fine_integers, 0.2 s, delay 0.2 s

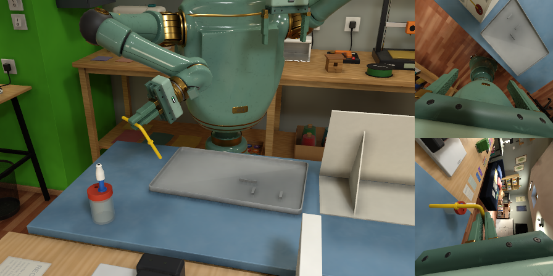R 506 -399 1055, 41 -83 -37, 18 -33 93, 6. L 343 59 1194, 0 0 -100, 0 -100 0, 110. Base. Camera 1391 -465 1421, -87 24 -43, 27 96 -1
50567,-39932,105517,19105,4634,2907,646,34269,5912,119437,31412,14,-23,11000,0,0,0

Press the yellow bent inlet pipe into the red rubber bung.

50218,-49801,107744,15006,6567,3343,0,34263,5890,119405,31421,14,-22,11000,-14,4,0
